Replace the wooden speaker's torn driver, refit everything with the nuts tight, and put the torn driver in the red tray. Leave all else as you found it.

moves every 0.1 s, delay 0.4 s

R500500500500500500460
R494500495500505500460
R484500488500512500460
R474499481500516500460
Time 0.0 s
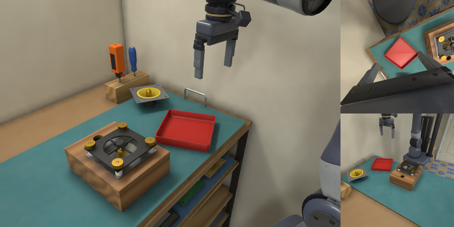C532 R529563405500600501426500433110e571505331

R468499476500517500460
R464500474500517500460
R464500473500517500466
R463500473500517501500
R464500473499517501500
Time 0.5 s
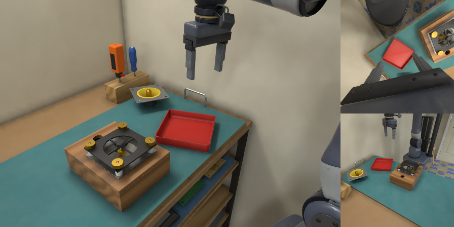C532 R519563398500600501413501450073e569505330

R465505475499518501500
R466512476500518500500
R471523479500517500500
R478532483500517501500
R486538489499518501500
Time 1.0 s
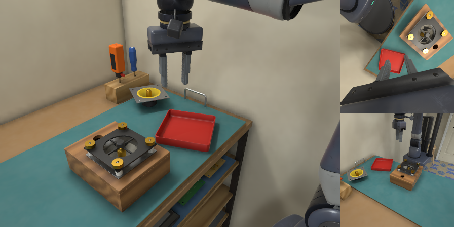C532 R499564384500600500402500481039e564506330

R493537494499517501500
R497532497500517501500
R499522499500517500500
R500512500500513500500
R501504500
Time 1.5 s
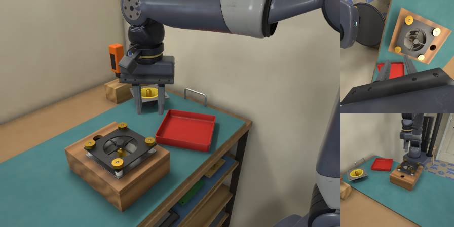C532 R488581376500600500401500513039e558507332

hold
R501500500500500500500
hold
hold
R501499500
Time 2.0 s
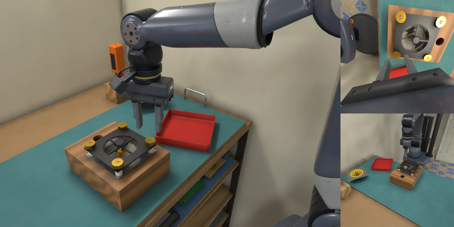C532 R487588376500600500405500531039e556508332

hold
hold
R502499500
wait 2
R501500500
R501507500
R502515499
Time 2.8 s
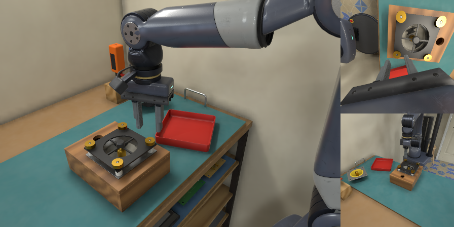C532 R487588376500600500405500531039e557508332

R501520499
R501520499500501500500
R501516500
R501510500
R501505500
hold
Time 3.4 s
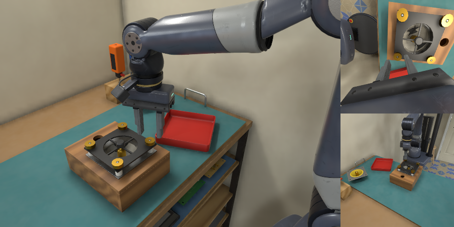C532 R488595375500600500405500531039e555508333

R501500500
R501500500500500501461
hold
R501499500500500500500
hold
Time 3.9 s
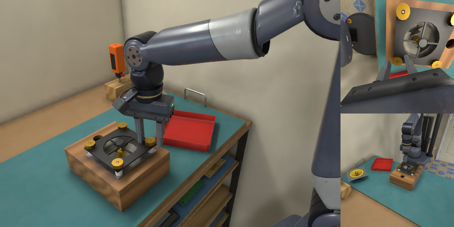C532 R488599375500600500405500532039e554509334

hold
hold
hold
hold
R502499500500488500500
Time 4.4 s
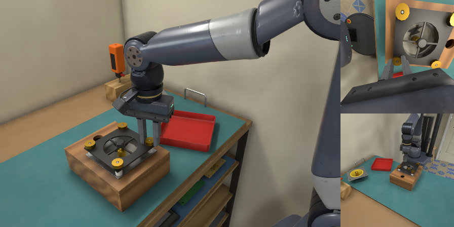C532 R487599375500600500405500532023e554509334

R502499500500473500500
R502499500500460500500
R502499500500452500500
R502499500500448500500
R502499500500447500500
R502499500500448500500
R502499500500447500500
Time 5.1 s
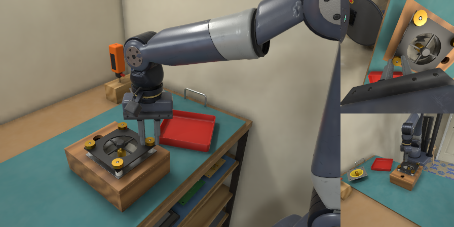C532 R487599375500600500402500480023e554509334

R503499500500447500500
R503499500499448500500
R503499501499447500500
R503499501500448500500
R503499501500447500500
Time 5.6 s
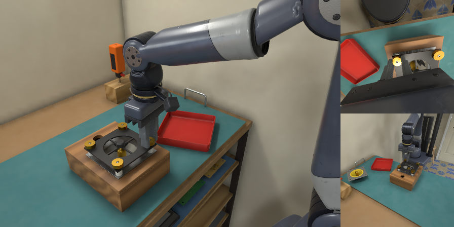C532 R487599375500600500472500404023e554509334

R503499501500448500500
R503499501500447500500
R503499502500447500500
R503499502499447500500
R502499502500448500500
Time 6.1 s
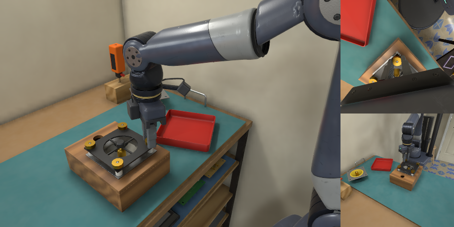C532 R487599375500600500555500416023e554509334

R502499502500448500500
R502499502500446500500
R502499502500447500500
R502499502500449501500
R502499502500461501500
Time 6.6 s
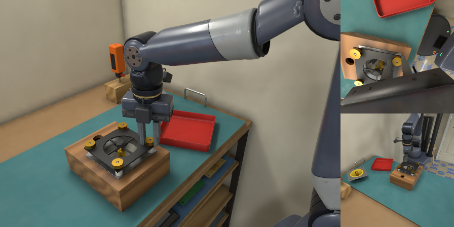C532 R487599375500600500600500499023e554509334

R501499502500473500515
R501499502500486500509
R501500501
R501500500500499501500
R501499500500501501500
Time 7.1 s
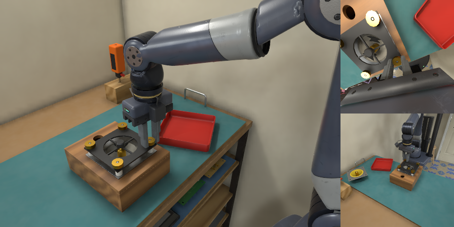C532 R487599375501600500572500570028e554509334

R501499500500512500500
R501500500500526500500
R501500500500539500500
R501499500500548500500
R501499500500552499500
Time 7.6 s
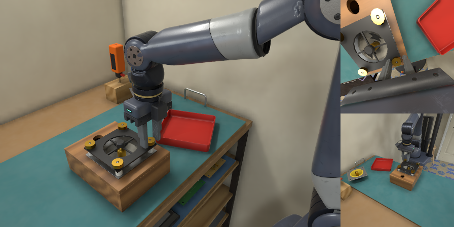C532 R488599375500600500574500568032e554509334

R500499500500552499500
R500500500500552500500
R501500500501553500500
R501500500500553500500
R501499500500552500500
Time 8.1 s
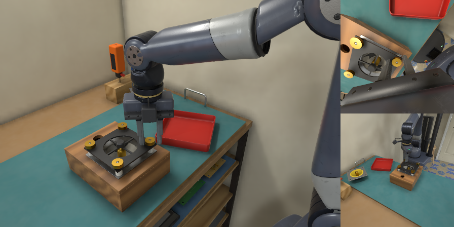C532 R487599375500600500599500489032e554509334

R501499500500552500500
R501499500500553500500
R501500500500553500500
R501500500500552499500
R501500500500552499500
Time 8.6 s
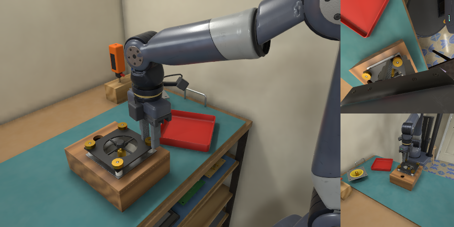C532 R487599375500600500546500411032e554508334

R501499500500552500500
R501499500500552500500
R501499500500552500500
R500500500500553500500
R501500500500552500500
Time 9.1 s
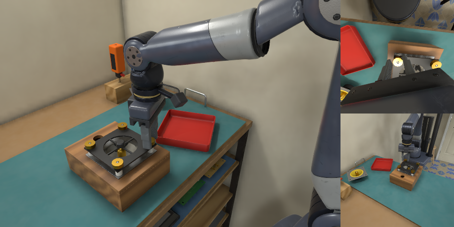C532 R488599375500600500452500413032e554509334

R501500500500553500500
R501499500500552500500
R501499500500552500500
R501499500501552500500
R501500500501552500500
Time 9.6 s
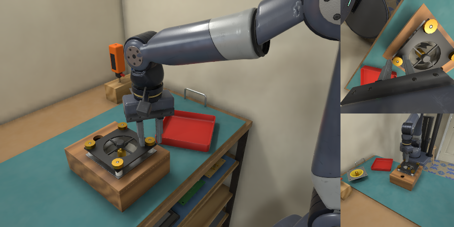C532 R488599375500600500400500502032e554509334

R500500500500552500500
R501500500500553500500
R501499500500551500500
R501499500500540500500
R501499500500527500500
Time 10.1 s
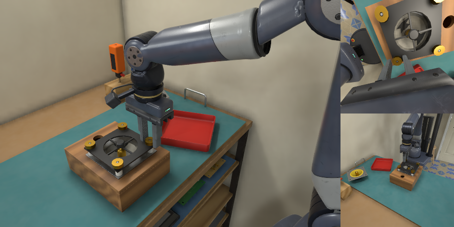C532 R487599375500600500446500584032e554509334

R501500500500513500500
R501500500500504500500
hold
R501499500500500500468
hold
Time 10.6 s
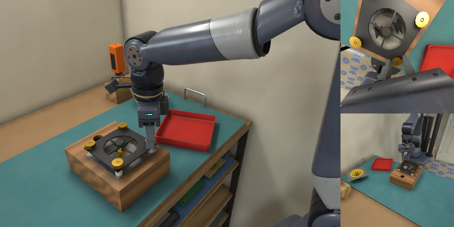C532 R488599375500600500496500600032e554508334

hold
hold
hold
hold
R500499501500487500500
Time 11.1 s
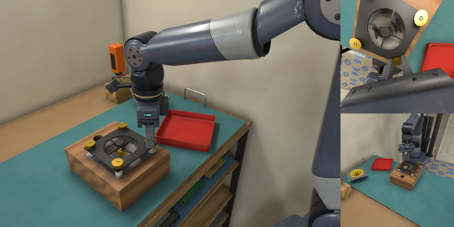C532 R488599375500600500497500600023e554509334

R500499500500473500500
R500499500500461500500
R500499500500452500500
R500499500500448501500
R501499500499448501500
R501499499499447500500
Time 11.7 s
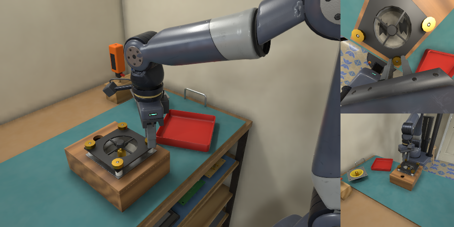C532 R488599375500600500454500589023e554509334

R501499499500447500500
R501499499499448500500
R502499499499447500500
R502499499499448500500
R502499499499448500500
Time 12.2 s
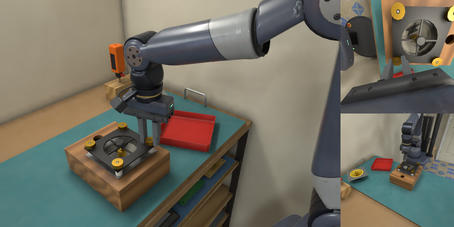C532 R487599375500600500401500511023e554509334

R502499499499447500500
R503499499499448500500
R503499499499448500500
R503499499499447500500
R503499500499448500500
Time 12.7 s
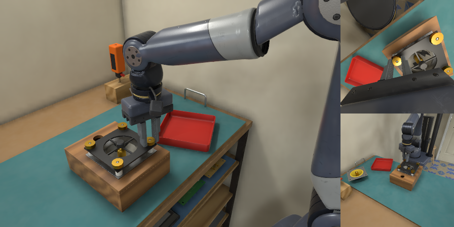C532 R487599375500600501429500430023e554509334

R503499500499448500500
R503499500499447500500
R503499500499447500500
R503499501500447500500
R503499501500449500500
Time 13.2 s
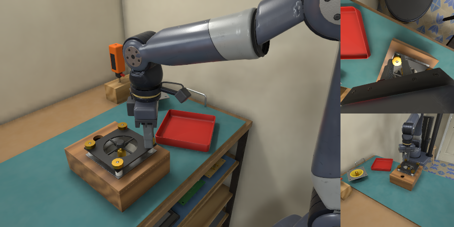C532 R487599375500600501518501402023e554509334

R503499501500448500500
R503499502500448500500
R503499502500447500500
R502499502500448500500
R502499502500449500500
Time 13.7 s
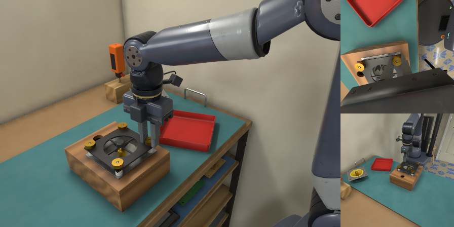C532 R487599375500600500595500470023e554508334

R502499502500450500500
R501499502500460500500
R501499502500473500514
R501499502500487500509
R501499501500496500500
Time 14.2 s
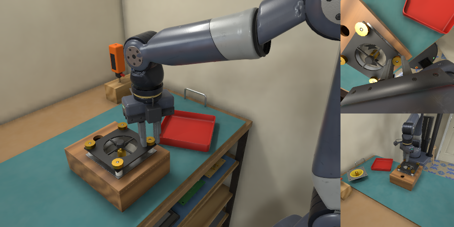C532 R487598375500600500580500560023e554508334

R501500500
R501500500500502500500
R501500500500513500500
R501500500500526500500
R501499500500538500500
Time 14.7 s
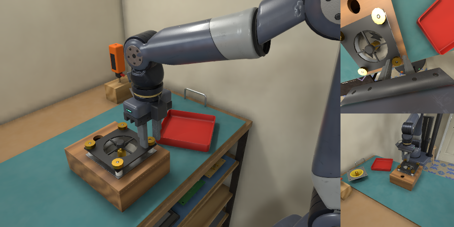C532 R487598375500600500568500573032e554508334

R501499500500548500500
R501499500500552500500
R501500500500552500500
R501500500500553500500
R501500500500553500500
